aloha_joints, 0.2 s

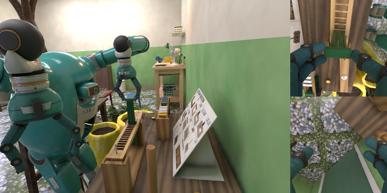R joints 81 124 -64 121 113 -84 -29, 310 -462 294, 0 0 -100, 68 74 0, 84, tips 0 -51 145, 12 50 147, -12 50 147. L joints 118 39 -74 111 -75 91 -78, 354 -13 290, 3 4 -100, -100 -7 -3, 38, tips 0 27 145, 12 -29 146, -12 -27 146. Torso joints 453. Base. Camera 589 -726 504, -21 94 -28, 98 20 -6
[2.051, 0.675, -1.283, 1.941, -1.301, 1.582, -1.360, 0.30, 0.000, 0.027, 0.145, 0.012, -0.029, 0.146, -0.012, -0.027, 0.146, 1.420, 2.163, -1.117, 2.105, 1.975, -1.470, -0.498, 0.66, 0.000, -0.051, 0.145, 0.012, 0.050, 0.147, -0.012, 0.050, 0.147, 0.453, 0.000, 0.000, 0.000]

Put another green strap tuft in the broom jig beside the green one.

[2.041, 0.672, -1.290, 1.950, -1.313, 1.574, -1.352, 0.18, 0.000, 0.020, 0.143, 0.012, -0.020, 0.145, -0.012, -0.022, 0.145, 1.419, 2.162, -1.116, 2.104, 1.975, -1.470, -0.498, 0.67, 0.000, -0.051, 0.145, 0.012, 0.050, 0.146, -0.012, 0.051, 0.146, 0.453, 0.000, 0.000, 0.000]
